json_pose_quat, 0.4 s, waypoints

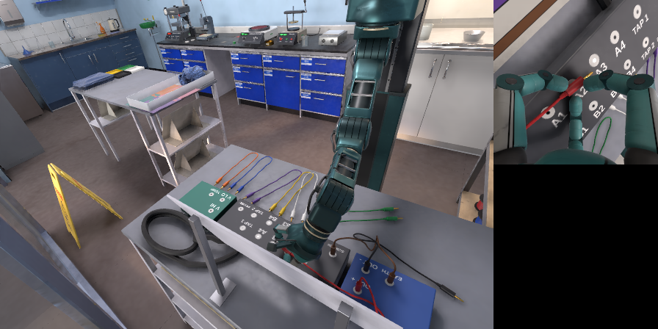R 694 9 881, -8 -51 -86, -92 -29 26, 24, tips 0 -20 136, 18 10 136, -18 10 136. Base. Camera 1043 224 1503, -59 -54 -60, -59 79 -12
{"arm": {"position": [0.694, 0.009, 0.881], "rotation": [0.243, 0.795, -0.544, 0.113], "gripper": 0.024, "thumb": [0.000, -0.020, 0.136], "index": [0.018, 0.010, 0.136], "middle": [-0.018, 0.010, 0.136]}, "base": [0.000, 0.000, 0.000]}

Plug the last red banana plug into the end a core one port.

{"arm": {"position": [0.694, 0.010, 0.879], "rotation": [0.242, 0.795, -0.544, 0.114], "gripper": 0.015, "thumb": [0.000, -0.015, 0.136], "index": [0.014, 0.008, 0.136], "middle": [-0.014, 0.008, 0.136]}}
